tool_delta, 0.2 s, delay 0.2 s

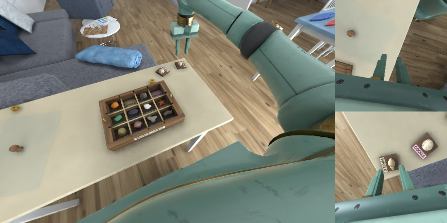R 71 334 543, 0 100 1, -97 0 -24, 35. L -466 253 -55, 0 100 0, 46 0 -89, 22. Base. Camera 1230, 0 86 50, 100 0 0

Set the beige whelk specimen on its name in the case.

R500500500 L500500500 B517498501
